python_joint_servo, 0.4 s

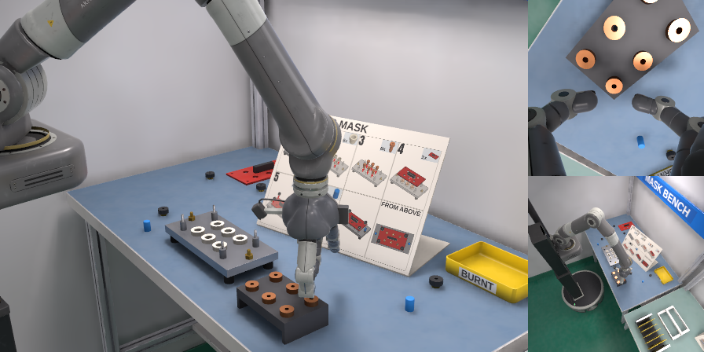R joints 45 47 -11 102 5 38 -110, 387 -438 88, 0 0 -100, 80 59 0, 41, tips 0 -34 159, 30 125 157, 0 30 160, -30 123 159. Torso joints 893. Base. Camera -346 -1154 685, 62 70 -36, 74 -67 -3
arm.servo_j([0.780, 0.814, -0.188, 1.785, 0.081, 0.656, -1.928])
arm.gripper.move(0.041)
arm.move_thumb(0.000, -0.034, 0.159)
arm.move_index(0.030, 0.125, 0.157)
arm.move_middle(0.000, 0.030, 0.160)
arm.move_ring(-0.030, 0.123, 0.159)
torso.move(0.893)
base.move(0.000, 0.000, 0.000)

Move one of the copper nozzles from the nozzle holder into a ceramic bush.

arm.servo_j([0.792, 0.858, -0.172, 1.777, 0.099, 0.606, -1.919])
arm.gripper.move(0.040)
arm.move_thumb(0.000, -0.033, 0.158)
arm.move_middle(0.000, 0.031, 0.160)
arm.move_ring(-0.030, 0.125, 0.157)
